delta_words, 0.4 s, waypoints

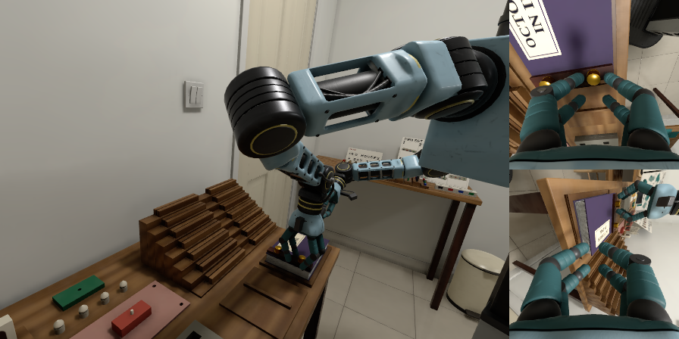R 256 364 785, -56 47 -68, -30 -88 -36, 12, tips 18 -14 131, 19 14 131, -19 14 131, -19 -14 131. L 149 389 542, -5 100 -6, 76 0 -66, 26, tips 19 21 131, 19 -21 131, -19 -21 131, -19 21 131. Base. Camera 454, 2 28 96, 100 -8 0

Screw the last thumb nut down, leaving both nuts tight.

R right 0 open 1t500500500i500500500m500500500r500500500 L left 1 down 2 near 1 close 10t500495500i500506500m500504500r500496500 B500500500
